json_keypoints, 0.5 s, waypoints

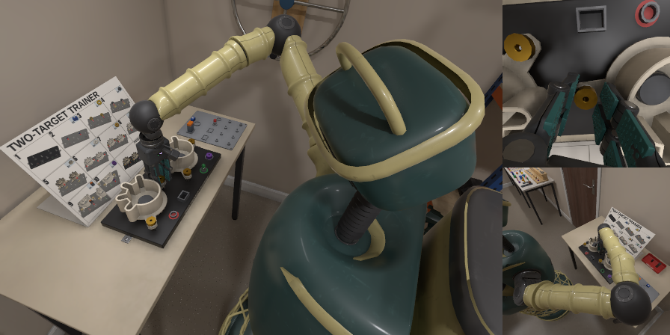R 610 -61 79, 0 0 -100, 14 99 0, 30. Base. Camera 101 324 737, 31 -64 -70, -85 -51 9
{"arm": {"points": [610.3, -61.8, 198.7, 606.4, -86.2, 78.7, 613.6, -36.7, 78.8]}, "base": [0.0, 0.0, 0.000]}

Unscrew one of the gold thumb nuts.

{"arm": {"points": [610.3, -61.6, 199.2, 587.8, -71.1, 79.1, 633.3, -51.3, 79.2]}, "base": [0.2, 0.0, 0.000]}
